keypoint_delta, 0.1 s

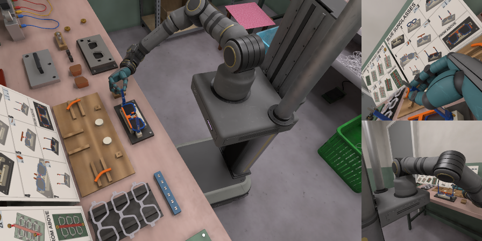R -163 665 586, 37 -3 -93, -93 9 -37, 5, tips 13 29 104, 21 45 106, 5 47 105. Base. Camera 1580, 7 82 57, 100 -9 0

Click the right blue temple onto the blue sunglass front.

R500501500496501498504500501t503522491i497489495m500490495 B500500500
